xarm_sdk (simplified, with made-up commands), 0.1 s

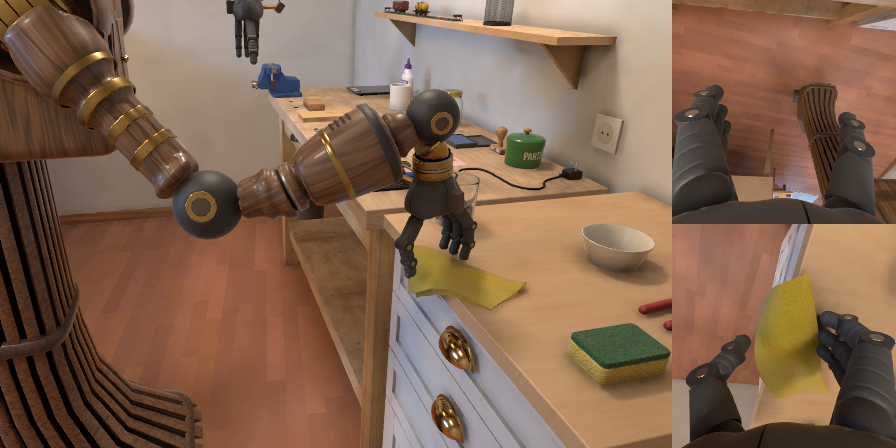R 633 -400 919, 11 4 -99, 93 35 12, 80, tips 0 -50 145, 23 48 146, 0 48 147, -23 48 147. L 435 370 1152, 0 0 -100, 0 -100 0, 126, tips 0 76 145, 23 -74 147, 0 -74 147, -23 -74 147. Camera 280 -1101 1315, 24 88 -41, 97 -25 1
right.set_servo_cartesian([632.7, -400.1, 918.7, 173.0, 0.1, 110.7])
right.set_gripper_position(539)
right.move_thumb(0.0, -49.5, 144.9)
right.move_index(23.0, 48.4, 146.2)
right.move_middle(0.0, 48.1, 146.6)
right.move_ring(-23.0, 47.8, 146.7)
left.set_servo_cartesian([435.1, 370.1, 1151.8, 180.0, 0.1, 0.0])
left.set_gripper_position(850)
left.move_thumb(0.0, 75.8, 144.9)
left.move_index(23.0, -74.1, 146.5)
left.move_middle(0.0, -74.1, 146.5)
left.move_ring(-23.0, -74.1, 146.5)

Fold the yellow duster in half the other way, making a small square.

right.set_servo_cartesian([622.4, -408.0, 925.3, 173.0, 0.8, 116.1])
right.set_gripper_position(538)
right.move_thumb(0.0, -50.1, 144.8)
right.move_index(23.0, 47.8, 145.8)
right.move_middle(0.0, 47.7, 146.6)
right.move_ring(-23.0, 47.3, 146.7)
left.set_servo_cartesian([434.8, 370.1, 1152.0, 180.0, 0.0, 0.0])
